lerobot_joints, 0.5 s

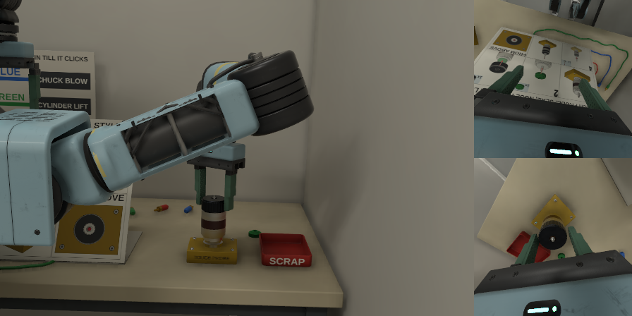R joints 32 114 -1 114 112 -83 54, 385 -474 1018, 0 -1 -100, 54 84 0, 59. L joints 154 1 -80 84 -54 102 -90, 360 -65 1196, 0 0 -100, 0 100 0, 110. Torso joints 389. Base. Camera -581 -514 1289, 98 0 -18, 0 -100 4
{"right_j1.pos": 31.6, "right_j2.pos": 113.6, "right_j3.pos": -1.4, "right_j4.pos": 113.6, "right_j5.pos": 112.3, "right_j6.pos": -82.8, "right_j7.pos": 54.2, "right_grip.pos": 54, "left_j1.pos": 154.4, "left_j2.pos": 1.5, "left_j3.pos": -80.2, "left_j4.pos": 83.8, "left_j5.pos": -54.3, "left_j6.pos": 102.4, "left_j7.pos": -90.4, "left_grip.pos": 100, "t1.pos": 388.8, "forward.pos": 0.0, "left.pos": 0.0, "turn_left.pos": 0.0}

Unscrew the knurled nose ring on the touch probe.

{"right_j1.pos": 29.9, "right_j2.pos": 122.4, "right_j3.pos": -6.5, "right_j4.pos": 113.5, "right_j5.pos": 118.7, "right_j6.pos": -74.0, "right_j7.pos": 107.8, "right_grip.pos": 17, "left_j1.pos": 154.3, "left_j2.pos": 1.5, "left_j3.pos": -80.2, "left_j4.pos": 83.9, "left_j5.pos": -54.4, "left_j6.pos": 102.3, "left_j7.pos": -90.4, "left_grip.pos": 100, "t1.pos": 389.5, "forward.pos": 0.0, "left.pos": 0.0, "turn_left.pos": 0.0}
